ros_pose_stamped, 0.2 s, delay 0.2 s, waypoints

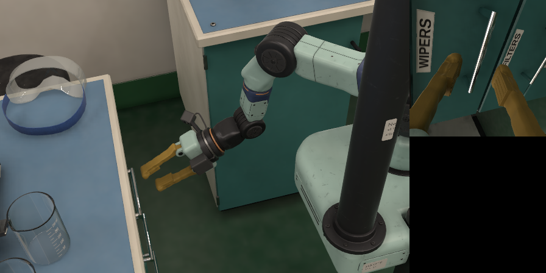R 265 401 82, 0 90 -44, 0 -44 -90, 38. Camera -449 408 889, 70 -11 -71, -23 -97 -7
pose: {position: {x: 0.2646, y: 0.4014, z: 0.0821}, orientation: {x: -0.848, y: 0.001, z: -0.002, w: 0.531}}
gripper: {position: 0.0379}

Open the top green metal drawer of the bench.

pose: {position: {x: 0.2649, y: 0.4091, z: 0.0775}, orientation: {x: -0.848, y: 0.001, z: -0.002, w: 0.531}}
